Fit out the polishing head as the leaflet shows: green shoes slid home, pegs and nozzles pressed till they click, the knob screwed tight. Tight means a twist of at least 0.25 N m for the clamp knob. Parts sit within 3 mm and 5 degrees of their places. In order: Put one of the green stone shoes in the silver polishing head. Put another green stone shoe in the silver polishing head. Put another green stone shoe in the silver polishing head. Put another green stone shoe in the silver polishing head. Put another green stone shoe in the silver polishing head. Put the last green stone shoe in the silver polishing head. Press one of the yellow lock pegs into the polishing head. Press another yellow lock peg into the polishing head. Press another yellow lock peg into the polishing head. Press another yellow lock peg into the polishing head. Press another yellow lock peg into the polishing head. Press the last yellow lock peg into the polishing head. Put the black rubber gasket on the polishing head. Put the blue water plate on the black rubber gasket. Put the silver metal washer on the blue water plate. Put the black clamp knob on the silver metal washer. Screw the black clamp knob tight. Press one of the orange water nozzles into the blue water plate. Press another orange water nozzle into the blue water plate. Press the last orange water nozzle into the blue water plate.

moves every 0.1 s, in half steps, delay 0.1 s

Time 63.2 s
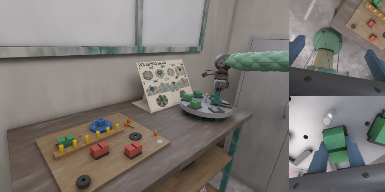C519 R605581461502600500534499594031e695508373 L430470311501600500544500590110e407455194

R539498485e514502480
R532498486e511496486
R528498488 Le497504511
R520498491e503498494
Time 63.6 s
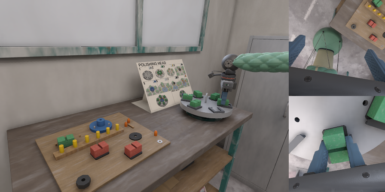C519 R612580458502600500534499594031e699509367 L431469311500600500544500590110e407454193

R513498493
R507498496
hold
hold
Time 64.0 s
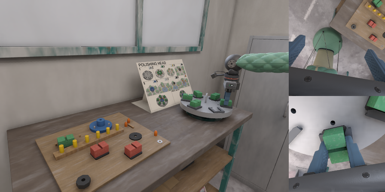C519 R614581458502600500534499594031e699508366 L430470311501600500544500590110e407455194

hold
R504498498500500500514
R504496498500500500512
hold
R500492497
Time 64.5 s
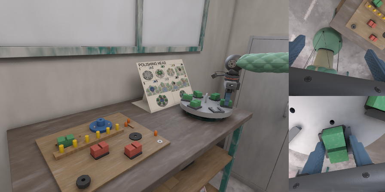C519 R615581458501600500534500594043e699508366 L431470311500600500544500590110e407455194

R500476497
R498458496
R490434493e495494509
R476422488e489496517
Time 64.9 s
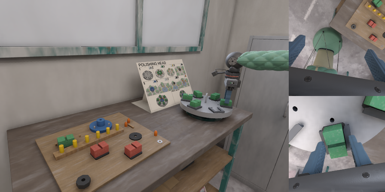C519 R614575458502600500534499594043e700507365 L431470311501600500544500590110e407455194

R444442475500498500500e482500530
R414472460500494500505e473498543
R395492451500488500500e468502552
R385502447500484500500e458508562
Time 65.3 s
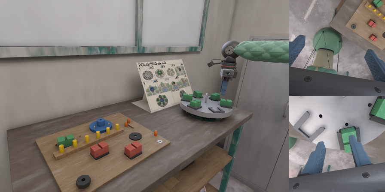C519 R600565452502600500531499595048e696507372 L431470311500600500544500590110e407455194

R378504445500482500497e450506571
R381508445500482500500e444510574
R381504445499480501500e434504578
R382508441499480501500e427506580
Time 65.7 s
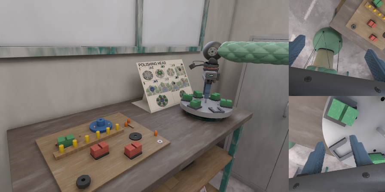C519 R573567440502600501518499598045e684508386 L430470311501600499544500590110e407455194

R381508440500480500500e423512581
R381504443500480500500e412516585
R380506444499478501500e405516583
R380508447499478501500
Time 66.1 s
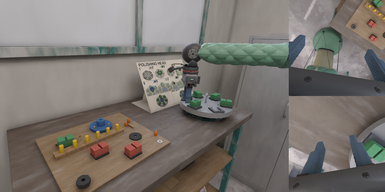C519 R546569428502600501502499600045e667510404 L430470311500600500544500590110e407454194

R380508450500480500500
R378502448501480501500
R384502445500480503500
R387502442499478501500
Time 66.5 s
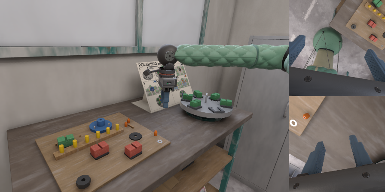C519 R520571417502600501486499599045e642513419 L430470311501600499544500590110e407454194

R385502444500478500500
R385502447500480500500
R384504445500480500500
R387506445501480501500e364518531
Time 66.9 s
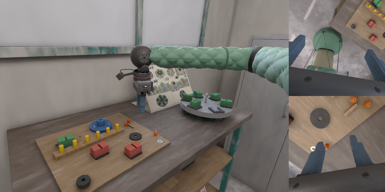C519 R494572406502600501470500596045e613518429 L430470311500600499544500590110e407454194

R384508442500480503500e358514522
R381508443500480503500e355518514
R381506443500480500500e353518507
R380506444500480500500e353518498
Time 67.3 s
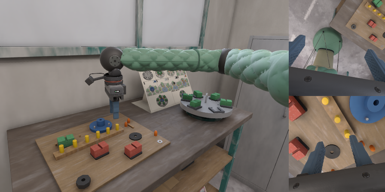C519 R467575394502600501456500590045e582521433 L430470311500600499544500590110e407454193

R382502447501482501500e358512490
R385502444501486501500
R398516448500490503500
R421532461500494503500
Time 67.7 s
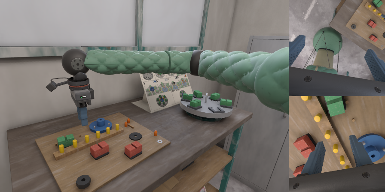C519 R441576382502600501445500584045e555523430 L430470311501600499544500590110e408454194

R455540477
R486534492
R500520497
R501504499
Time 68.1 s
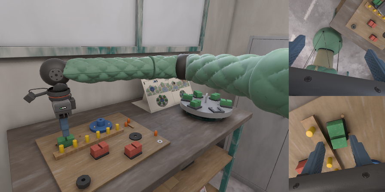C519 R433585378501600501444500583045e548527428 L431470311501600499544500590110e408454194

R501498499
hold
R501498499
R501510499
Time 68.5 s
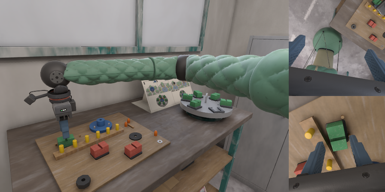C519 R433585378501600501444499583045e548527428 L430470311501600500544500590110e408454194

R503524500
R503530500
R503528500500500500474e489514495
R500514497e486508495
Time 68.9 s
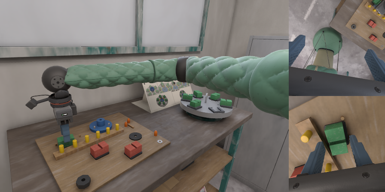C519 R433591379501600501444500583045e549530428 L431470311500600499544500590110e408454194

Re487502496
hold
R501494499
R501480499
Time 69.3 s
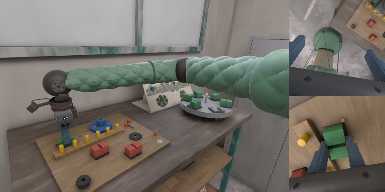C519 R433592379501600501444500583031e549529428 L430470311501600500544500590110e408454194

R503460500
R514434505500498500500
R531420513500496500500
R567436528500494500500
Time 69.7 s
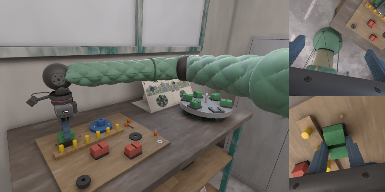C519 R435583380501600501443500582031e553525429 L430470311501600499544500590110e408454194

R597460540500488500500
R615478551500482500500e609484515
R619484555501476499500
R616486555500474497500
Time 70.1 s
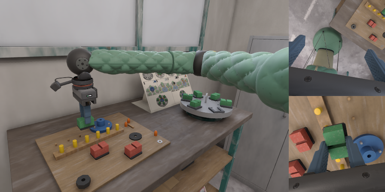C519 R456575390500600502434499575031e579521433 L431470311500600499544500590110e408454194

R612486556500474497500
R613488558500474500500
R615490553500474500500
R618488553501472499500
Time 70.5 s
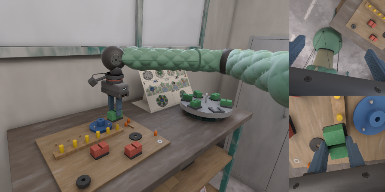C519 R481573403500600502420499561031e608519430 L430470311501600500544500590110e408454194

R615486551501472499500
R615488551500474500500
R616488552500474500500
R619486552500474500500
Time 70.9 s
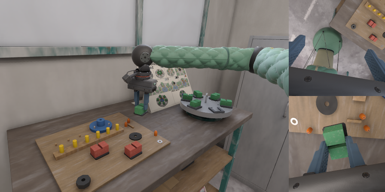C519 R507571415500600502409499542031e637515422 L431470311501600500544500590110e408455194

R617484550500474497500
R616484552501474499500e595486446
R615486553500474500500e593492442
R613488552500474500500e579492443
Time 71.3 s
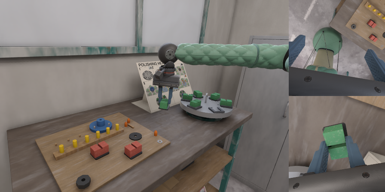C519 R533569427500600502403499523031e661511408 L431470311501600500544500590110e407455193

R616488552501474499500e575492441
R613488549501474499500
R613484552500472500500
R613484555500474500500e554496446
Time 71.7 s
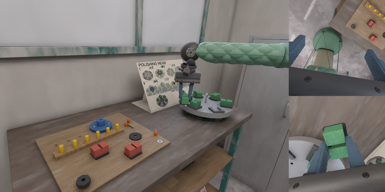C519 R558567439499600502400499503031e679509393 L431470311500600500544500590110e407455194

R613486555501476499500e548500449
R613492555501480499500e543498452
R602502549500486500500
R576526536500492500500
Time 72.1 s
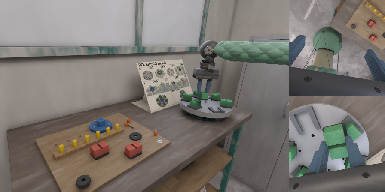C519 R583565452499600501401499486031e689508381 L431470311500600500544500590110e407454194

R550550523501496499500
R521548509
R506538503e496504507
R500516497e495510509
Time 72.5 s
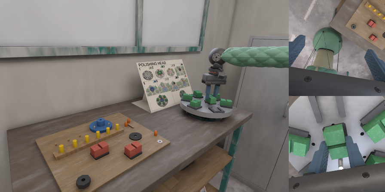C519 R592576457499600501401500483031e691508378 L430470311501600500544500590110e407455194

Re496508507
hold
R501496499
R501498499
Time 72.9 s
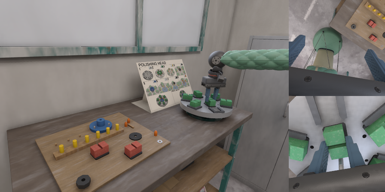C519 R592577457499600502401500483031e691509378 L431470311500600500544500590110e407454193

R501502499
R504506498
R504504493
R504498484
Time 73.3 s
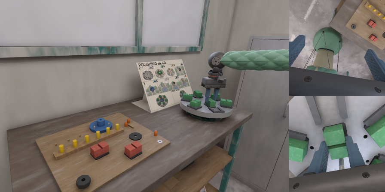C519 R592579457500600501401500483031e691509378 L430470311501600499544500590110e407454194

R506498470
R510496460
R509496456
R507496457
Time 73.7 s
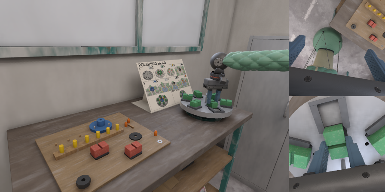C519 R593578450499600502401500483031e694507373 L431470311501600500544500590110e407454194

R508496466
R506496473
R505496480e504504496
R504496484e499506501
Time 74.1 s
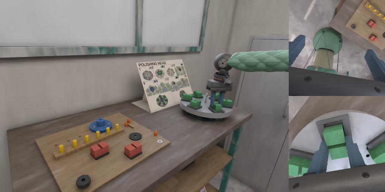C519 R595578444499600502401500483031e697507370 L431470311501600500544500590110e407455194

hold
R503496494
hold
hold
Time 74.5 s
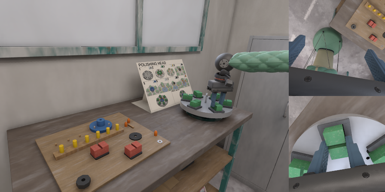C519 R595578443499600502401499483031e697507369 L430470311501600499544500590110e407455194

R501496496500500500500
hold
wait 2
R501496496499500499514
R501496496499500499512
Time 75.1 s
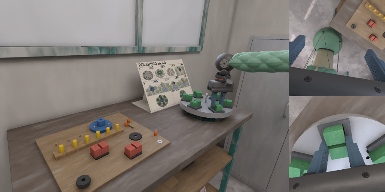C519 R595578443499600503401499483031e697507369 L431470311501600500544500590110e407455194

hold
R501496499500500500500
R501492499
R503478494
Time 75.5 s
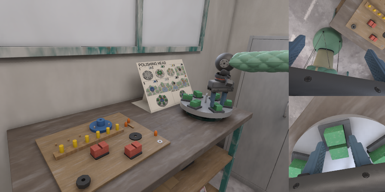C519 R595578443499600502401500483043e697507369 L431470311500600500544500590110e407455194

R497460492
R481442491e491498516
R457446484500500500484e478506535
R421470473e462508558
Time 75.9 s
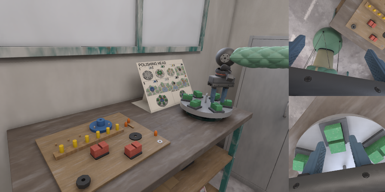C519 R592569442499600502401500483043e696507371 L431470311500600500544500590110e407455194

R394492466e447506576
R382504462e433510588
R377506461e425508591
R379506460e416508591
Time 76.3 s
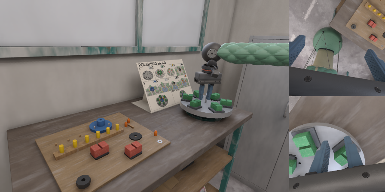C519 R568568435499600502401500483027e683508388 L430470311501600499544500590110e407455194

R383506458499500501500e412510587
R380508455e402516589
R381510457
R380510458
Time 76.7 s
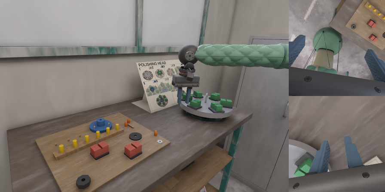C519 R541571426499600501401500483027e663511406 L431470311500600500544500590110e407454194

R380510458
R381508459
R383506461
R380506461
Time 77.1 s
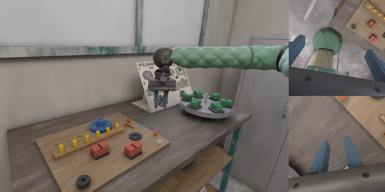C519 R514574417499600501401500483027e637514421 L430470311501600499544500590110e407454194

R379506462
R380506461
R384512462
R409526471
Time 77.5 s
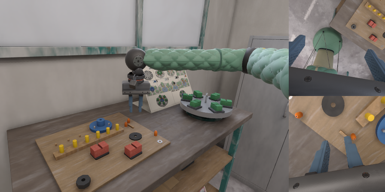C519 R487576409499600501401500483027e609519430 L430470311500600499544500590110e407454194

R437536479e420514512
R470538488
R491528495
R501512496
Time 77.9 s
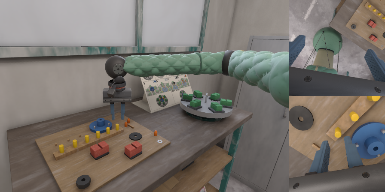C519 R476584406499600501401500483027e599522432 L430470311501600499544500590110e408454194

hold
hold
hold
hold
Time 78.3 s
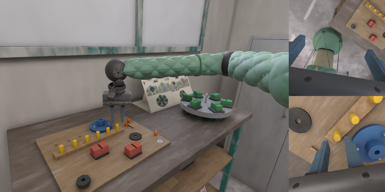C519 R475585406499600501401499483027e599522432 L431470311500600500544500590110e408454194

R499510499
R499524499
R500528497
R500526497500500500479
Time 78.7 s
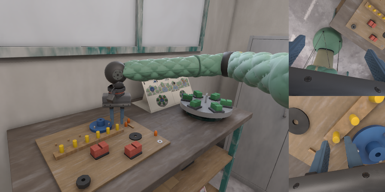C519 R475589406499600501401499483027e598523432 L431470311501600500544500590110e408454194

R501516496
hold
hold
hold
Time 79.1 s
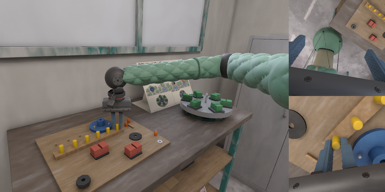C519 R475593406499600501401499483012e598524432 L431470311501600500544500590110e408454194

hold
R500494497
R501478499
R506460500
R523438505
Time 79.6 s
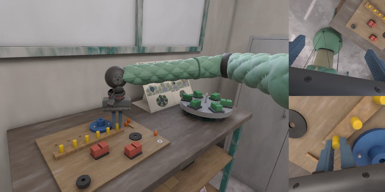C519 R475590406499600501401499483012e599523432 L430470311501600499544500590110e408454194

R546426516
R579436530
R606454539
R620466545
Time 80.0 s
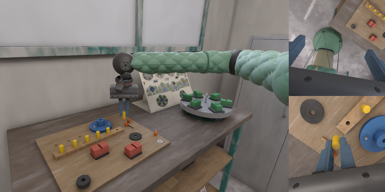C519 R488577411499600502401499483012e617518428 L431470311501600500544500590110e408454194

R622468546
R617472545
R619474543
R617470545
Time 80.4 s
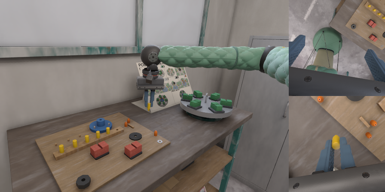C519 R515571422499600501401499483012e645513418 L431470311500600500544500590110e408455193

R619466546e596490445
R622468546e593496439
R620472545e586496438
R620476545
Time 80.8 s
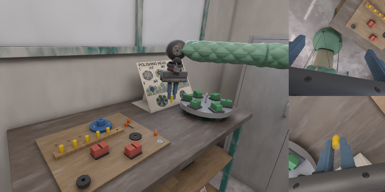C519 R541564432498600501401499483012e667511403 L431470311501600500544500590110e407454194

R623474547
R619472549
R615470551e551498446
R619472552e549500445
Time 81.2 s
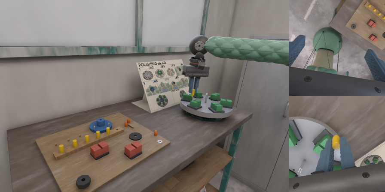C519 R568559443499600501401499483012e684509387 L431470311500600500544500590110e407455193

R617480548e544500448
R594506534
R569536524
R534564513
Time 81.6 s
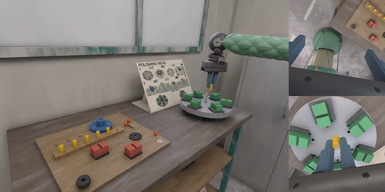C519 R590559453499600501401499483012e692509376 L431470311500600500544500590110e407455194

R510576504e493504507
R501564499e493508510 Le500502511
R500542497e492506512
R501518496e495500509
